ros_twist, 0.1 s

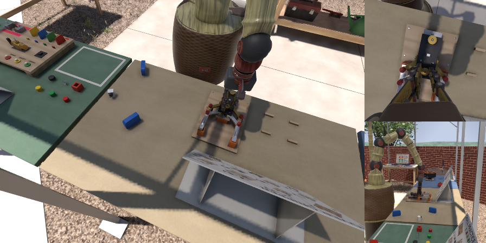R 481 86 938, -9 0 -100, 7 100 0, 21. Base. Camera 950 -89 1501, -55 -1 -83, -7 100 4

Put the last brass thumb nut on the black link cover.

twist: {linear: {x: -0.004, y: -0.001, z: -0.001}, angular: {x: 0.00, y: 0.00, z: 0.00}}
gripper: {position: 0.034}
cmd_vel: {linear: {x: 0.000, y: 0.000}, angular: {z: 0.00}}
